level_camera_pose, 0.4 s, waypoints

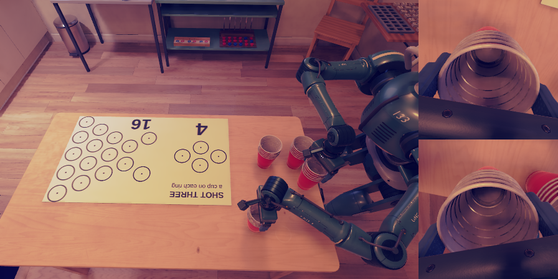R 409 791 434, 0 100 0, -41 0 91, 92. L 190 834 277, 0 100 0, 2 0 100, 93. Base. Camera 975, 1 81 58, 100 -1 0
R602698359500600500459500591092 L547708319500600500502500600093 B500500500

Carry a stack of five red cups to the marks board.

R601668363500600500461500592089 L548694319500600500502500600090
